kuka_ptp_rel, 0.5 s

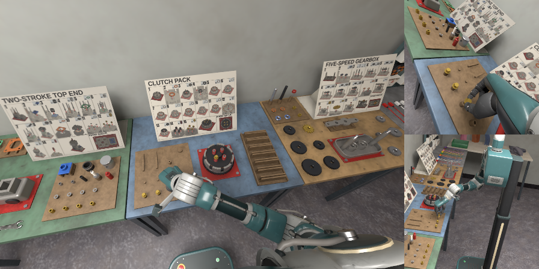R joints 10 22 -54 115 3 -66 29, 388 61 857, 4 3 -100, 85 53 5, 1, tips 16 35 125, 16 57 126, 6 44 66, -10 42 58, -21 40 53. Torso joints 814. Base. Head -11 53. Camera 125 -17 1527, 59 -11 -80, -19 -98 0

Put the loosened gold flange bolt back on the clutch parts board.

PTP_REL {A1 -0.59, A2 -0.19, A3 -0.30, A4 -1.76, A5 -1.23, A6 1.90, A7 0.14}
GRIP(0.0)
